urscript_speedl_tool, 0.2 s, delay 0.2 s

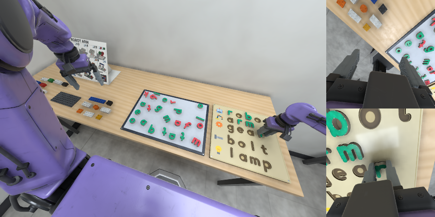R 567 581 251, 0 100 0, 95 0 -31, 26. L -337 335 382, 0 100 0, 96 0 28, 94. Base. Camera 604, 0 81 59, 100 0 0

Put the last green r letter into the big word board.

speedl(in_tool([0.000, 0.000, 0.000, 0.00, 0.00, 0.00]), a=5) # right
rq_move(201) # right
speedl(in_tool([0.000, 0.000, 0.000, 0.00, 0.00, 0.00]), a=5) # left
rq_move(0) # left
set_base([0.000, 0.000, 0.00])
